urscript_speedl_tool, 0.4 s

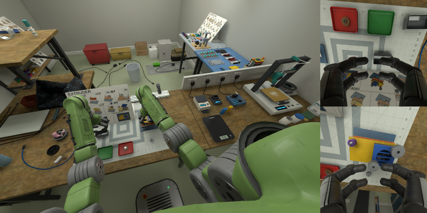R -76 680 413, 6 99 -14, 92 0 40, 29, tips 18 -22 130, 18 23 131, -18 22 131, -18 -22 130. L -388 648 337, 3 100 1, -96 4 -27, 22, tips 18 19 131, 18 -19 131, -18 -19 131, -18 19 131. Base. Camera 789, 0 78 63, 100 0 0

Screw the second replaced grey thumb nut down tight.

speedl(in_tool([0.002, 0.016, 0.000, -0.13, 0.00, -0.84]), a=5) # right
rq_move(197) # right
set_thumb([0.000, 0.000, 0.000]) # right
set_index([0.000, 0.000, 0.000]) # right
set_middle([0.000, 0.000, 0.000]) # right
set_ring([0.000, 0.000, 0.000]) # right
speedl(in_tool([0.000, 0.000, 0.000, 0.00, 0.00, 0.00]), a=5) # left
rq_move(210) # left
set_thumb([0.000, 0.000, 0.000]) # left
set_index([0.000, 0.000, 0.000]) # left
set_middle([0.000, 0.000, 0.000]) # left
set_ring([0.000, 0.000, 0.000]) # left
set_base([0.000, 0.000, 0.000])
